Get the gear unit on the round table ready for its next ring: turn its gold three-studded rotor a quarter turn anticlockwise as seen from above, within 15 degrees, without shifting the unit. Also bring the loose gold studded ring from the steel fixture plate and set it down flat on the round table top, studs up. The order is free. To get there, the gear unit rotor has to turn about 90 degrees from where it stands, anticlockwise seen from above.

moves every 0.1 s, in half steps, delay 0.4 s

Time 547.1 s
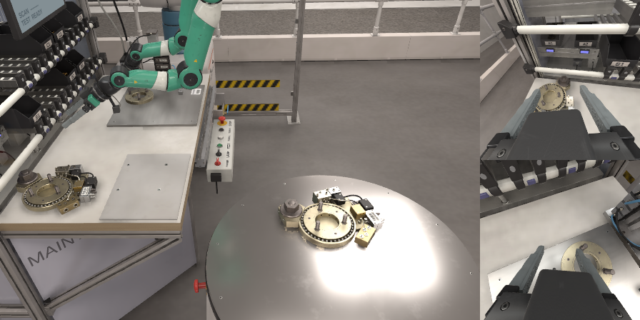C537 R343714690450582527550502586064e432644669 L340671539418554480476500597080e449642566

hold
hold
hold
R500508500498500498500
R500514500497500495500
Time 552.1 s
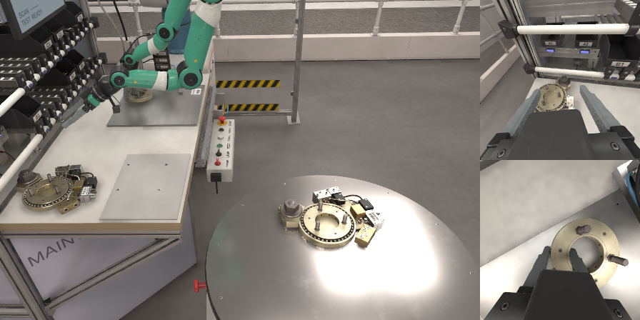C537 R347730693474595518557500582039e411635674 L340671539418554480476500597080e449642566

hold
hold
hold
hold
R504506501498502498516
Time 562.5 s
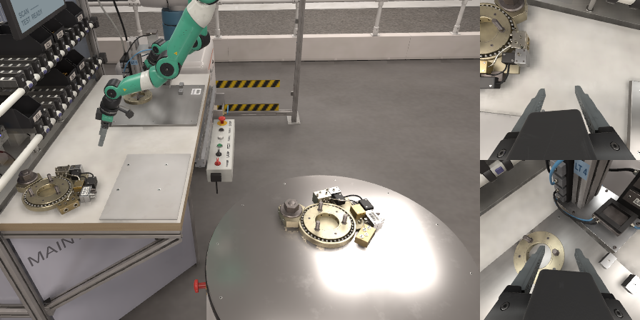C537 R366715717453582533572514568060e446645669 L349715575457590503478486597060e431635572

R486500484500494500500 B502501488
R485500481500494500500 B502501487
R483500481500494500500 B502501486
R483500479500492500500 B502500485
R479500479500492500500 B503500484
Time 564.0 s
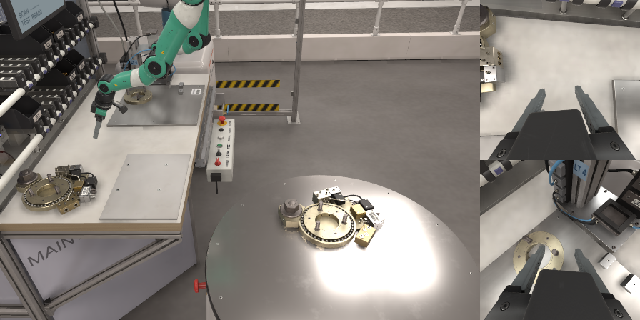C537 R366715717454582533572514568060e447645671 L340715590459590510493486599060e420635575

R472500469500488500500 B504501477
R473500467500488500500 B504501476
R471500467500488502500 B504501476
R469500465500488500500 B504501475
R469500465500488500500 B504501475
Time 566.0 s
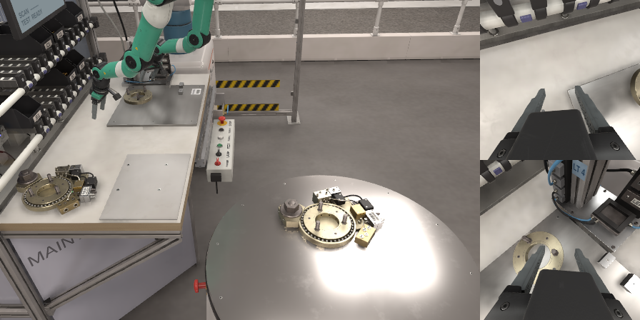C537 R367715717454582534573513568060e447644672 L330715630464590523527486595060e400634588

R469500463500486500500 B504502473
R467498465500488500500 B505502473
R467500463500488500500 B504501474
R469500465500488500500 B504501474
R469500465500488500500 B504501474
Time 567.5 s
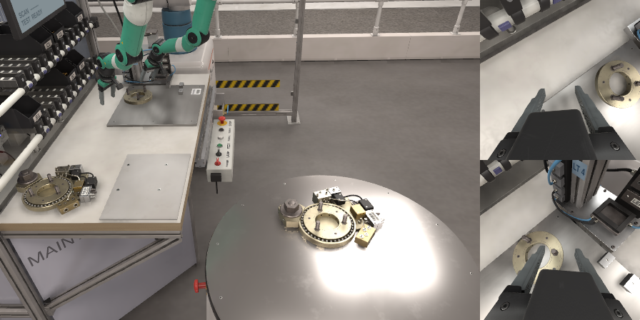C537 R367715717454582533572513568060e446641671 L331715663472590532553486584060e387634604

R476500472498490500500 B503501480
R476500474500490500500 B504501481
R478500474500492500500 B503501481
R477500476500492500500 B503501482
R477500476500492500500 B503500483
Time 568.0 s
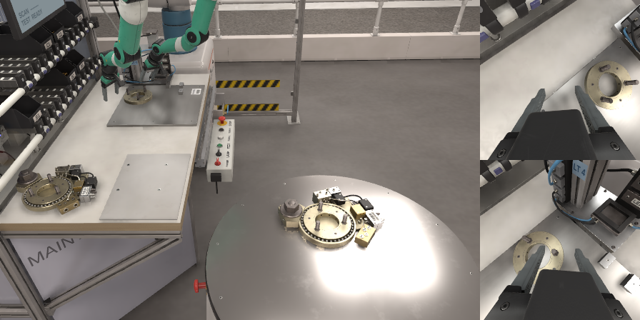C537 R367715717453582533572514568060e445641671 L333715671474590534558486580060e385634608

R479500479500492500500 B503500484
R481500479500492500500 B502501484
R483500479500492500500 B502501485
R483500481500494500500 B502501486
R484500483500494500500 B502500487
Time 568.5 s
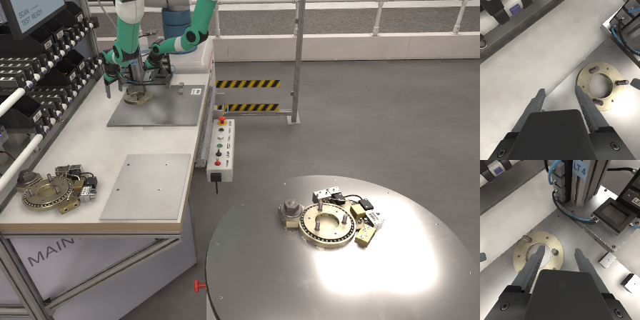C537 R366715717453582533572514568060e444640671 L335715679477590536564486576060e382635613

R484500483500494500500 B502500488
R486500484500494500500 B502500489
R486500486500494500500 B502501490
R488500486 B502501490
R490500488500496500500 B501501491
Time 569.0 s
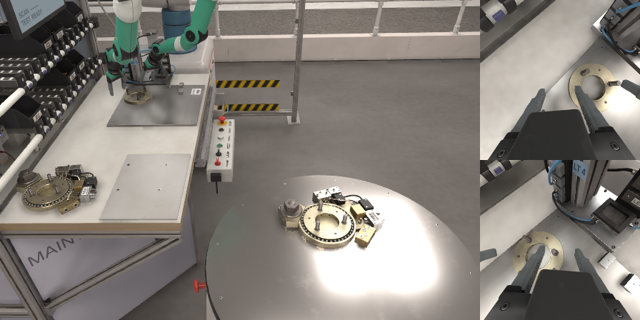C537 R366715717453582533572514568060e444639670 L337715684479590537567486573060e381635615

R491500491 B501500493
R493500491500496500500 B501500494
R493500493 B501500495
R495500495 B501500495
R495500495 B501500496
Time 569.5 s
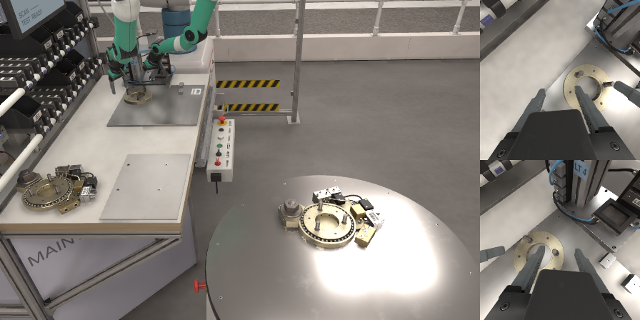C537 R366715717453582533572513568060e444639670 L339715689480590538570486570060e380635618

R496500497
R496500497500498500500
hold
hold
hold
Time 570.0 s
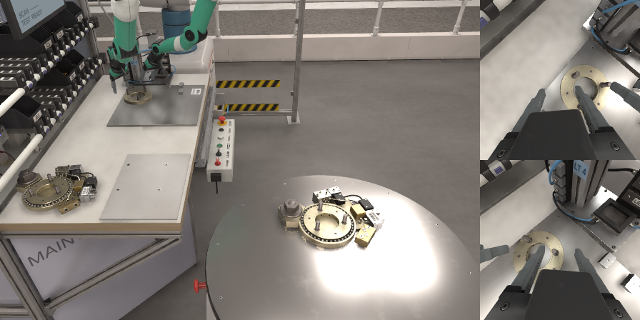C537 R366715717453582533572514568060e444638670 L340715691481590538571486569060e380635619

R498500498497500495496 L503500505498500500496
R497500495493498493500 L507500507
R495500493490498488500 L512500512496500499500
R495502493488496486500 L516502513
R495502491488498484500 L518502515496502501500
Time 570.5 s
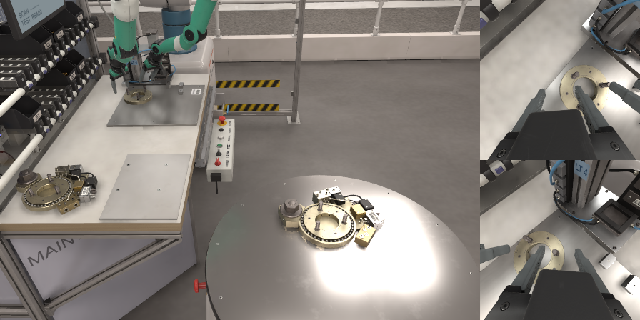C537 R366715716454582533572513568060e443638670 L340715691481591538571486569060e380634620

R493502491488496484500 L516502517496502501500
R495500491488498484500 L514502514
R495500493490498486500 L512502512496500499500
R497498495493498491500
R498500498
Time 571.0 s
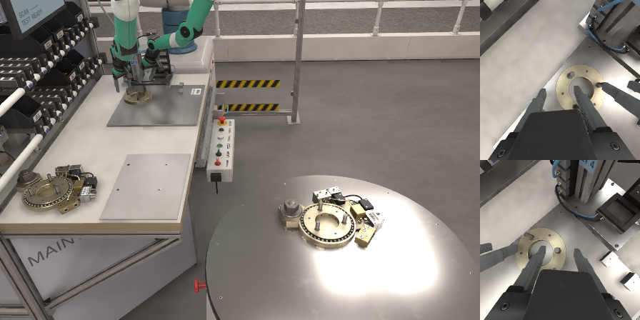C537 R365716715462589525572512569056e437635673 L343716694481591536572488569056e380632623

hold
hold
hold
hold
R500510500e500510500 L500510500e500508502
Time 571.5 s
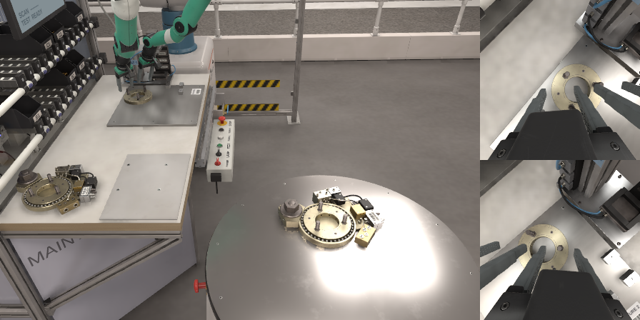C537 R364716714467592521571510569056e432631676 L345716695481592534572489569056e380631626

R500526500e500526500 L500526500e500526502
R500546500e498540502 L500546500e499540504
R500560500e493546505 L500560500e497544508
R500562500e491546505 L500562500e496544510
R500558500e493546503 L500558500e497544508
R500552500e498548502 L500552500e500548502
R500542500e505554497 L500542500e503554494
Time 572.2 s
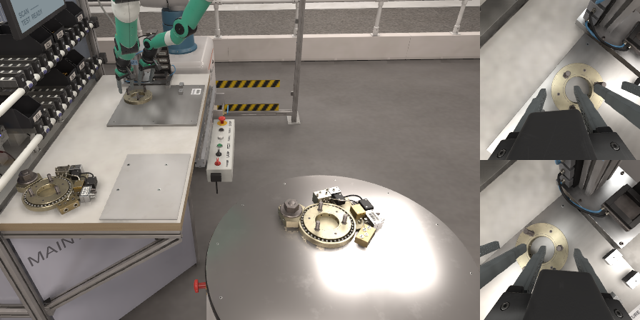C537 R364721714467592520571510569056e432636676 L345721695481592534572489569056e380636626

R500528500e511552496 L500528502e506552489
hold
hold
L500502500
hold
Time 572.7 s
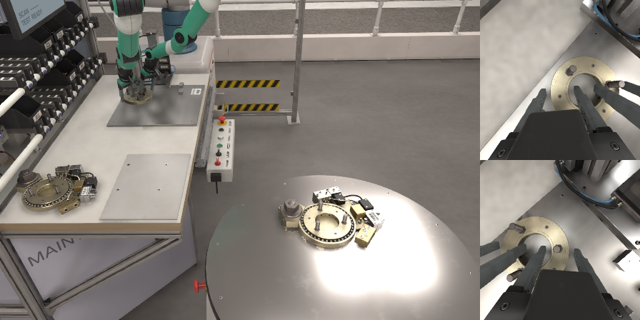C537 R364732714467592521571510569056e432647676 L345732695481592534572489569056e380646626

hold
R500502500500500500460 L500502500500500500460
R500502500500500500460 L500502500500500500460
R500502500500500500460 L500504500500500500460
R500500500500500500460 L500502502500500500460
R500500500498502500490 L500502502500500500490
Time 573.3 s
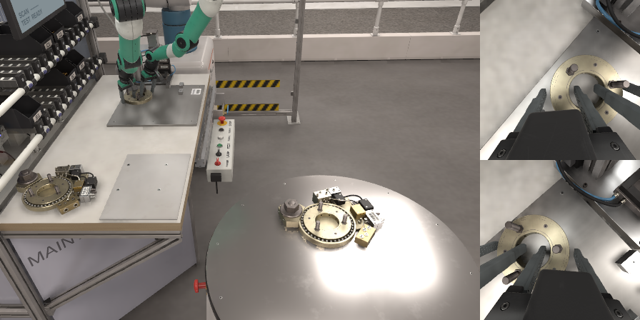C537 R364733714467592521571510569056e433649676 L345733695481592534572490569056e380648626

R500500500498502500490 L500502502502498498490
R500500500498502500490 L500502502502498498490
hold
hold
hold
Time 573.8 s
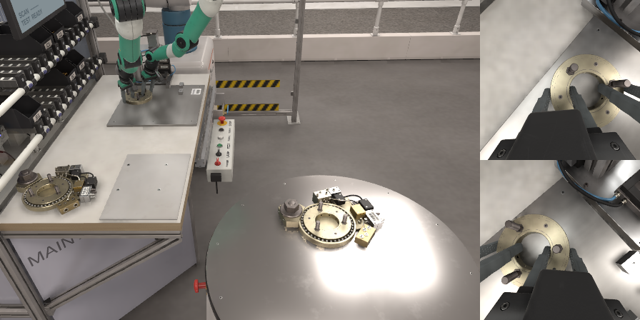C537 R364733714467592520571510570039e432648676 L345733695480592533572491569038e380648626

R500496500 L500496502
R500484500e500484500 L500484502e498484498
R500464500e500466500 L500464502e498468498
R497440504e504452499 L497442504e501452496
R493428507e509452495 L493428507e504452490
R497428504499504504500e513458494 L497426504e506456487
R498434500e511456494 L500434502e504456488
R498442502e507452497 L497442504e501450494
R498458502e495446503 L498458502e495446503
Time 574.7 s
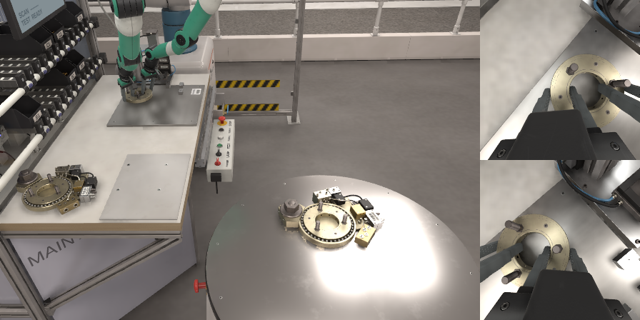C537 R365727714468593520571509570039e432642676 L345728695481592533572491568038e380642626

Re491460507 L498476502e495460509
R498488502497504504500 L500488502503496496500e495482505
Le498500500
R497494504
hold
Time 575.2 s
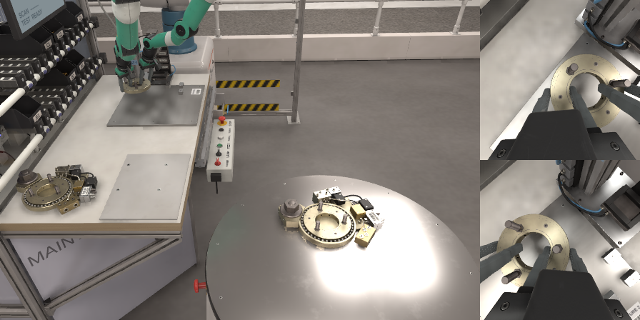C537 R365717714468592521571509570039e433633675 L345717695480592533573491568038e381633625

hold
B499500501
B496500507
L498496502 B491500517
B486500528
B480501538
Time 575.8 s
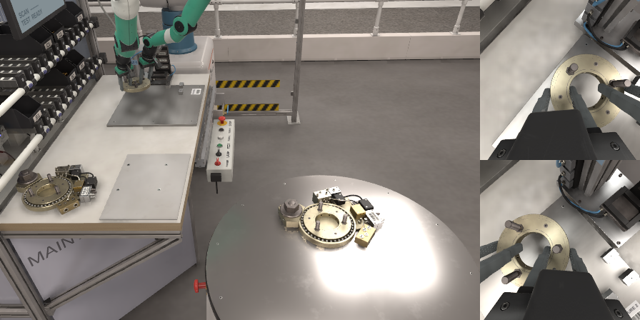C537 R365716714468592520571509570039e432631676 L345716695480592533572491568038e380630626

B475501547
B470500556
B467499564
B463499570
B460500576
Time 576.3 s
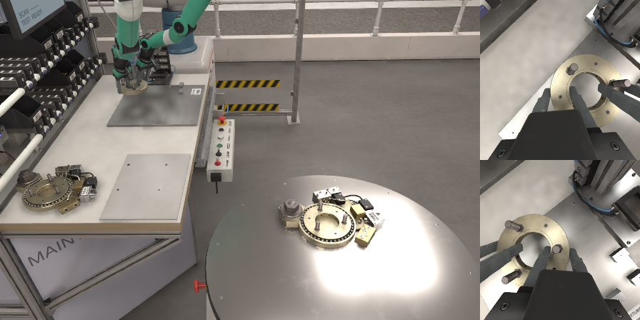C537 R361716703466592518565509575039e432630670 L343716682478592531566491574038e385630615

R498496502497504504500 B457499581
B456499585
B455498587
B454499588
B454499587
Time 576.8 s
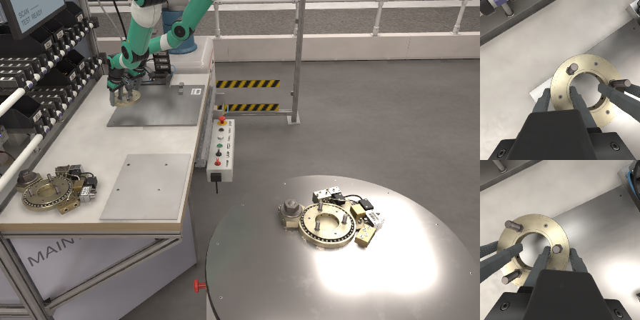C537 R357716671463593509545509589039e433630654 L345716647471592525547491588038e402630590

B455499585
L497494504504496499500 B457498582
B459499578
B462499573
L496494501 B465500566
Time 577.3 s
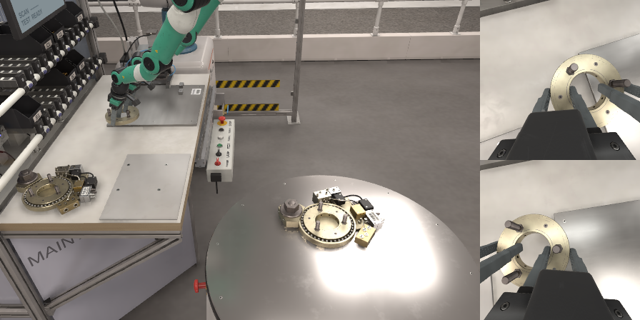C537 R363716630462593498517509598039e441630637 L358716603465592515518491598038e430630566

B470500558
L496496501504494501500 B474500550
L496494501506494501500 B479500541
B484500531
R496494499496504501500 B489501520
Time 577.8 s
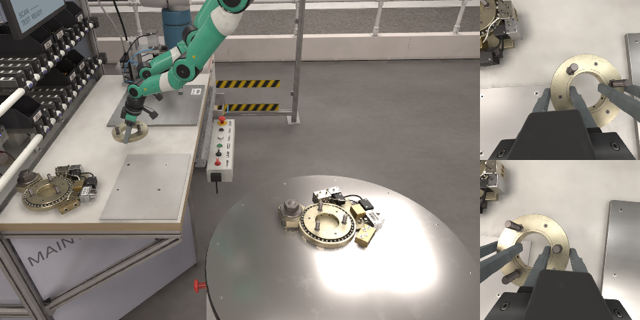C537 R378716599464593488491509599039e450630626 L380716571462592506493490599038e457630554

B495500510
B499501505
B502501508
B504503516
L496496497 B506505525
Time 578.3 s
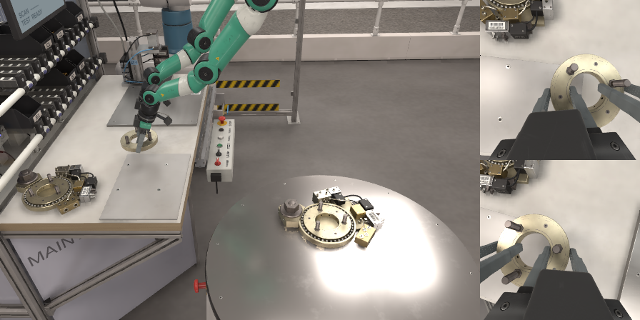C537 R386716586465593484480509597039e454630622 L392716559462592502481490598038e468630552

R496496497 B507507533
B508508540
B510509547
L496494499 B512511554
L496494499504494501500 B513512560
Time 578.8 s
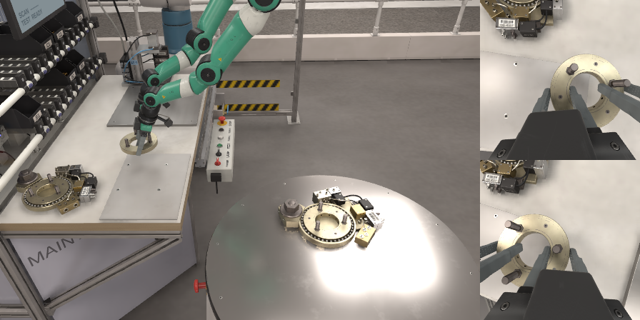C537 R386716578466592482474509596039e451630617 L393716552461592500476490597038e470630547

B513513566
B514514571
B516515576
L496494497 B517516580
B518517583
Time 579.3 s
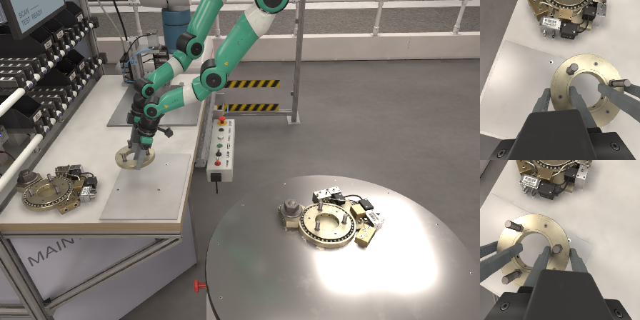C537 R387716551470592477457509590039e444630599 L398716526462592493459490591038e476630535

L498494498504494501500 B518518586
R498496498496504499500 B518518589
B518519590
B519519591
B519519591
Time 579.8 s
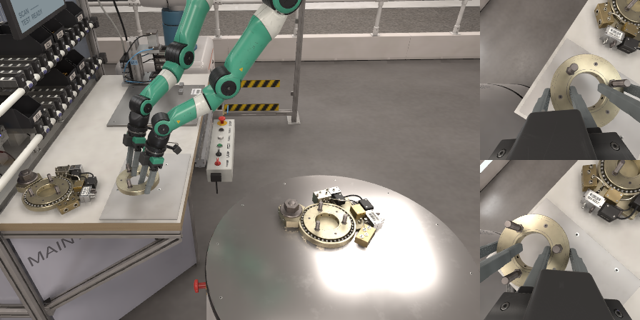C537 R397716511478592469435509575039e439630573 L415716490465592483436490576038e487630519

B519518591
B518518589
B518518587
B517517585
L498496498502496500500 B517516582
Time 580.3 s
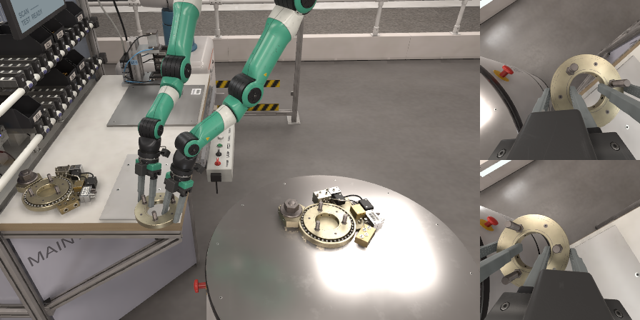C537 R423716470488592464414509551039e443630542 L446716456473592474415490552039e505630506

B516516578
B515515573
B514514568
R500494498498504500500 B513512562
R498494498 B512511556
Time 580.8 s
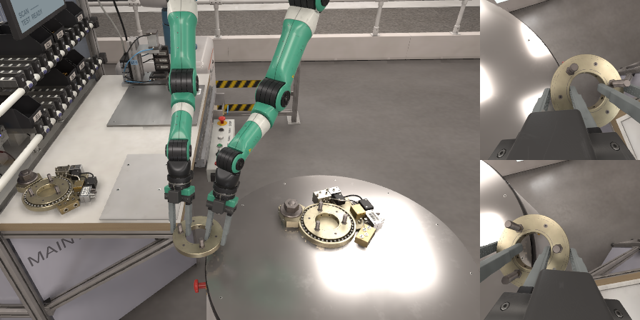C537 R453716444498592462404509526039e452630521 L480716436481593467404490527039e521630501

B511510549
B509508543
B508507535
B506505528
B505504520
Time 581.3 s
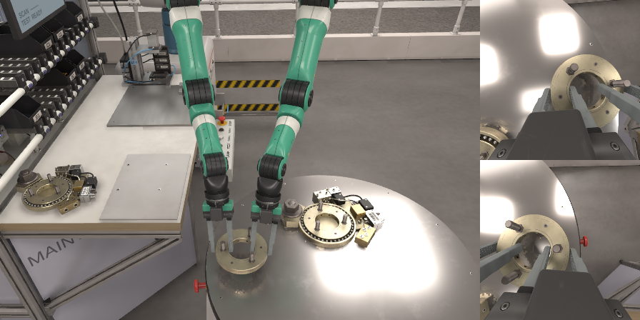C537 R487716427507592462400508502039e468630500 L514716426490593464401490503039e540630499

B502502512
hold
hold
hold
hold
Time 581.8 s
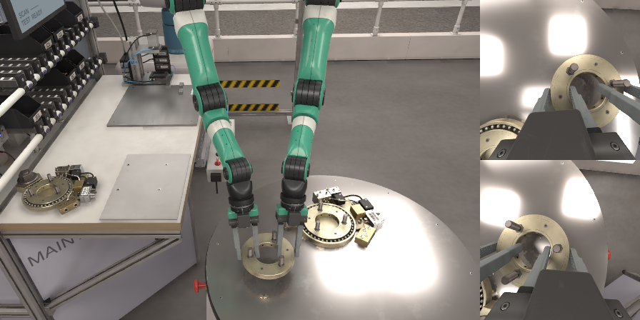C537 R502716423511592463401508492039e475630495 L529716425494593463401490492038e546630499

L501494496
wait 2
R500496498500502502500 L500496498504496501500
R500508500e497518506 L500508498e501518506
R500524498e497536506 L500526498e503538509
R500544498e495556507 L500542498e504560513
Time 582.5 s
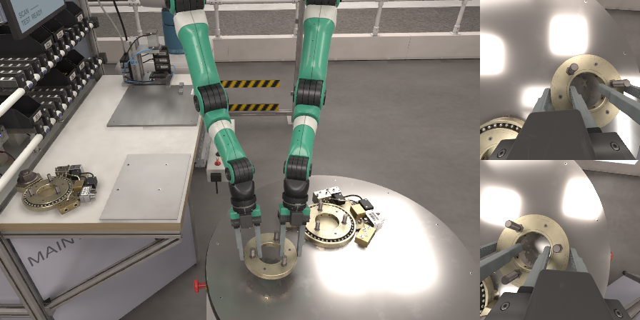C537 R503716423511592463401508491039e475630495 L530716425494593463401490492038e546630499

R500550498e495558505 L500550498e502562510
R501544496e495550503 L501542494e503554509
R499528496 L499526494498498502500
hold
hold
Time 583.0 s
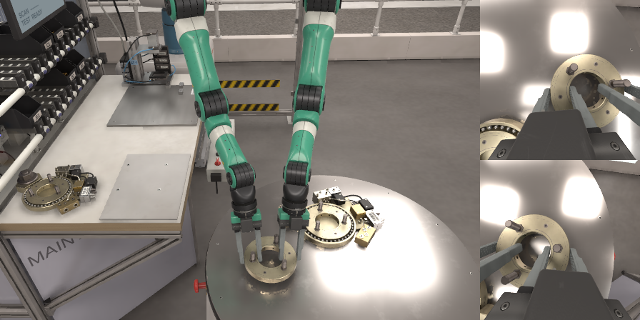C537 R503723423510593464401507491039e475638495 L530723425494593465401491491038e546636499

L500500498
hold
hold
R500504498500502498515 L500504498497500504516
hold
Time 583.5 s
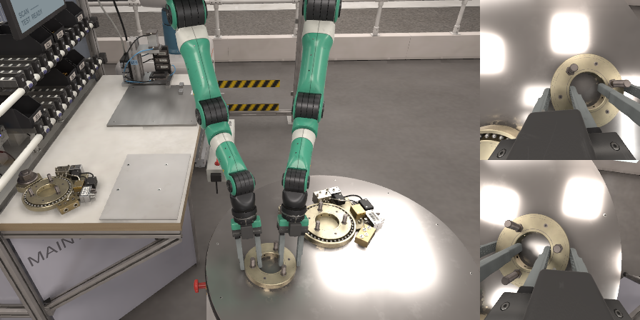C537 R503726423510592463401507491039e475641495 L530726425495593464401492492038e546640499

R500502500 L500502498
hold
hold
hold
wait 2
R500498500
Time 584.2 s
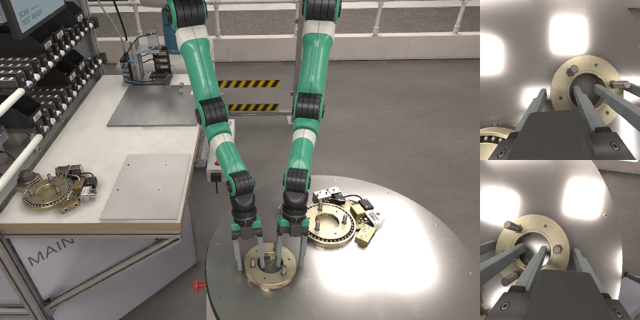C537 R503726422511592463401508491054e475641495 L530726424494593463401490492054e546641500

R500488500e500488500 L499490504e500488500
R500472500e500472500 L499474504e500472500
R500454500e498456502 L498454500e500456500
R500446500e498450502 L500446498e500448500
R500452502e500450500 L500450498e498448498
R500468500e500462498 L500466500e498462498
hold
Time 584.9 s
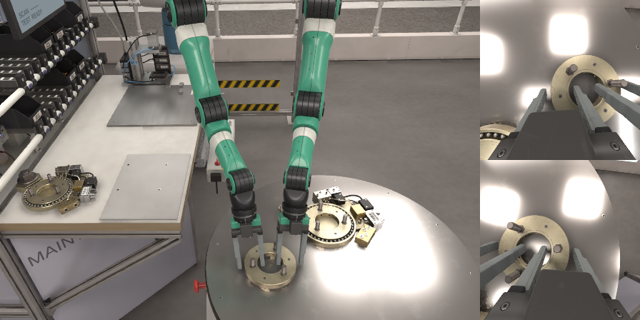C537 R503722422511592463401508491054e475638495 L530723425494593463401490492054e546637500

hold
hold
hold
hold
R499490496496500499526 L500492498494506499486
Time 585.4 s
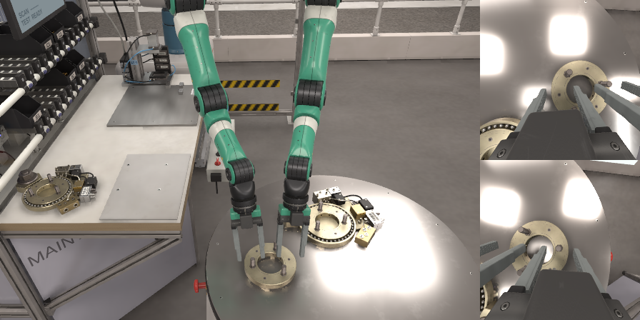C537 R503716422511592463401508491054e475631495 L530716425494593463401490492054e546630500

R497480491492500501500 L502482498486514498500
R494470489486500502500 L504476501480522497500
R490466486484500502500 L508472503476526496500
R483462481481502503500 L513472508476526498500
R477462476481502503500 L518472515476526498500
R470460473479502503500 L527474524476524498500
R464462472479500503500 L531478533478524497500
